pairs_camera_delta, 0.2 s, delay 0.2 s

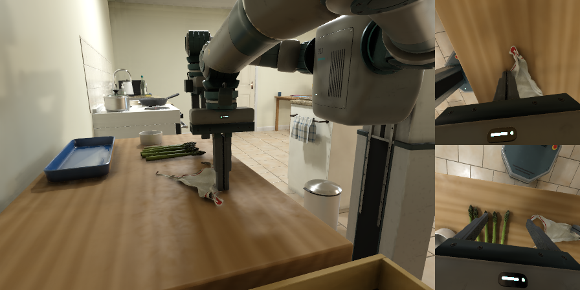R -53 -43 811, 1 97 25, 30 23 -93, 110. L 11 86 569, 2 97 24, -98 7 -21, 2. Base. Camera 235, -2 -97 -24

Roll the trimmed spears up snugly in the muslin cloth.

R: position x=+0 y=+0 z=+0 | L: position x=-1 y=-7 z=-2 rotation rx=+0.2 ry=+1.0 rz=+0.1 grip=-2 | base forward=+0 left=+0 turn_left=+0.0
